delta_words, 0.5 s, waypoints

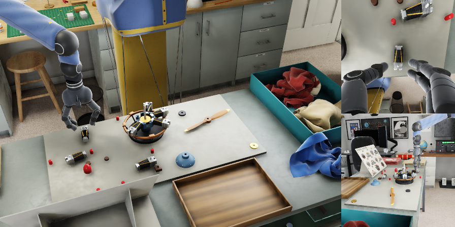R -370 936 1132, 0 100 0, -98 0 -22, 50, tips 0 -37 176, 15 36 178, -15 36 178. Base. Camera 1014, -1 62 78, 100 1 0

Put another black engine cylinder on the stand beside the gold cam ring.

R down 36 near 1 ccw 1 close 1t500500500i500500500m500500500 B500500500
